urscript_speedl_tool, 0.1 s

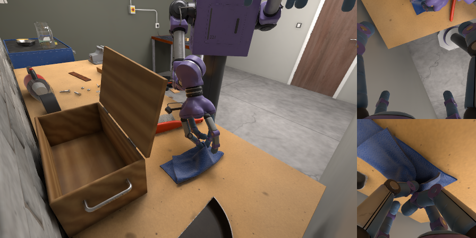R 110 429 500, 22 90 -38, 88 -1 48, 3, tips 0 -7 177, -23 0 138, -1 16 181, -68 0 179. L 289 -22 528, 0 100 0, -92 0 39, 195, tips 0 110 179, 110 0 179, 0 -110 179, -110 0 179. Camera 478, 3 54 84, 100 -5 0

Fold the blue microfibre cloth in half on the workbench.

speedl(in_tool([0.022, 0.019, 0.017, -0.08, -0.07, -0.08]), a=5) # right
rq_move(255) # right
set_thumb([0.000, 0.000, 0.000]) # right
set_index([0.000, 0.000, 0.000]) # right
set_middle([0.000, 0.000, 0.000]) # right
set_ring([0.000, 0.000, 0.000]) # right
speedl(in_tool([0.000, 0.000, 0.000, 0.00, 0.00, 0.00]), a=5) # left
rq_move(0) # left
set_thumb([0.000, 0.000, 0.000]) # left
set_index([0.000, 0.000, 0.000]) # left
set_middle([0.000, 0.000, 0.000]) # left
set_ring([0.000, 0.000, 0.000]) # left
